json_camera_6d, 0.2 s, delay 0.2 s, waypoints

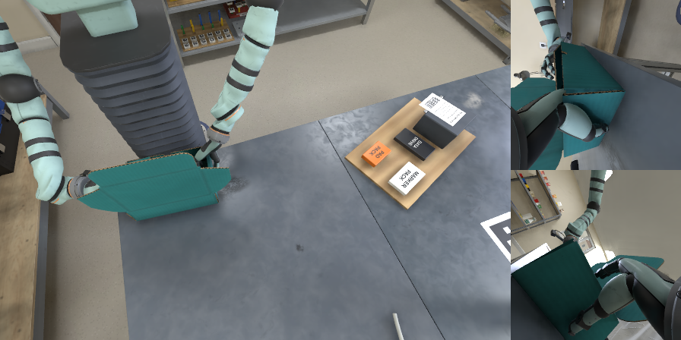R -339 53 730, 83 37 42, 56 -54 -63, 81, tips 13 -11 103, 17 79 107, 4 90 105. L -132 16 795, 22 87 44, 94 -32 16, 6, tips 14 -28 104, 16 -45 106, 3 -49 103. Base. Camera 1483, -2 -47 -88
{"right": {"position": [-0.339, 0.053, 0.730], "rotation": [0.007, -0.756, 0.655, 0.561, -0.539, -0.628], "gripper": 0.081, "thumb": [0.013, -0.011, 0.103], "index": [0.017, 0.079, 0.107], "middle": [0.004, 0.090, 0.105]}, "left": {"position": [-0.132, 0.016, 0.795], "rotation": [-0.278, -0.379, 0.883, 0.935, -0.317, 0.158], "gripper": 0.006, "thumb": [0.014, -0.028, 0.104], "index": [0.016, -0.045, 0.106], "middle": [0.003, -0.049, 0.103]}, "base": [0.000, 0.000, 0.000]}

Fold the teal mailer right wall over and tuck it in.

{"right": {"position": [-0.338, 0.055, 0.731], "rotation": [0.009, -0.739, 0.674, 0.609, -0.530, -0.589], "gripper": 0.077, "thumb": [0.013, -0.006, 0.104], "index": [0.018, 0.083, 0.105], "middle": [0.004, 0.084, 0.105]}, "left": {"position": [-0.131, 0.020, 0.800], "rotation": [-0.274, -0.346, 0.897, 0.935, -0.313, 0.165], "gripper": 0.000, "thumb": [0.014, -0.046, 0.097], "index": [0.016, -0.031, 0.099], "middle": [0.003, -0.049, 0.103]}, "base": [0.000, 0.000, 0.000]}
